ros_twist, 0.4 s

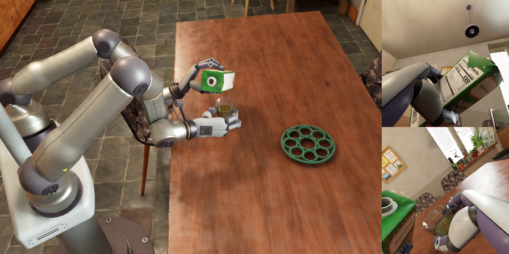R 622 -204 887, 80 52 -29, 54 -84 0, 54, tips 16 12 136, 25 83 138, 6 83 138, -11 28 71. L 672 -90 937, 75 -65 -10, -43 -36 -83, 62, tips 16 -8 137, 26 -87 138, 6 -87 137, -15 -87 134. Camera 128 -947 1697, 31 65 -70, 86 -50 -8

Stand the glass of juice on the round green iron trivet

right_twist: {linear: {x: 0.165, y: -0.150, z: -0.028}, angular: {x: -0.01, y: 0.00, z: -0.07}}
right_gripper: {position: 0.040}
right_thumb: {thumb_x: 0.000, thumb_y: 0.000, thumb_z: 0.000}
right_index: {index_x: 0.000, index_y: 0.000, index_z: 0.000}
right_middle: {middle_x: 0.000, middle_y: 0.000, middle_z: 0.000}
right_ring: {ring_x: 0.000, ring_y: 0.000, ring_z: 0.000}
left_twist: {linear: {x: -0.049, y: 0.074, z: -0.018}, angular: {x: -0.41, y: 0.48, z: -0.06}}
left_gripper: {position: 0.047}
left_thumb: {thumb_x: 0.000, thumb_y: 0.000, thumb_z: 0.000}
left_index: {index_x: 0.000, index_y: 0.000, index_z: 0.000}
left_middle: {middle_x: 0.000, middle_y: 0.000, middle_z: 0.000}
left_ring: {ring_x: 0.000, ring_y: 0.000, ring_z: 0.000}
